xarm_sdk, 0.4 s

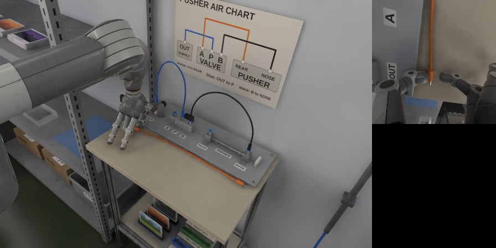R 602 219 9, -2 -1 -100, -91 -42 2, 22, tips 0 -24 158, 30 124 157, 0 22 160, -30 125 156. Camera 207 -579 752, 50 60 -63, 79 -61 5
arm.set_servo_cartesian([602.3, 218.9, 9.0, 178.8, 0.1, -65.1])
arm.set_gripper_position(124)
arm.move_thumb(0.0, -23.8, 157.5)
arm.move_index(30.3, 124.3, 157.3)
arm.move_middle(0.0, 21.7, 159.7)
arm.move_ring(-30.3, 125.1, 156.5)

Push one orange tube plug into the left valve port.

arm.set_servo_cartesian([585.0, 210.1, 0.5, 178.0, 0.2, -60.2])
arm.set_gripper_position(127)
arm.move_thumb(0.0, -24.2, 158.8)
arm.move_index(30.3, 124.2, 157.8)
arm.move_middle(0.0, 21.4, 159.9)
arm.move_ring(-30.3, 125.2, 156.2)
